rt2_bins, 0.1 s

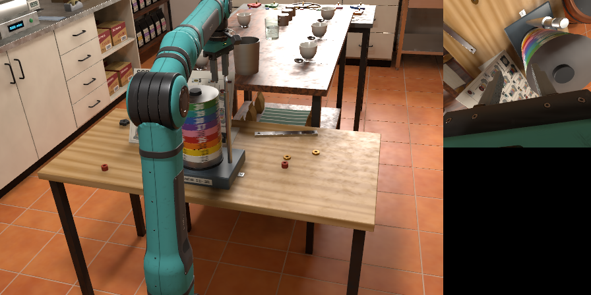R 614 308 341, 0 0 -100, -99 -14 0, 50. Base. Camera -422 -681 876, 62 61 -49, 67 -74 -6

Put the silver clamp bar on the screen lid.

0 145 123 115 128 128 135 139 128 128 128
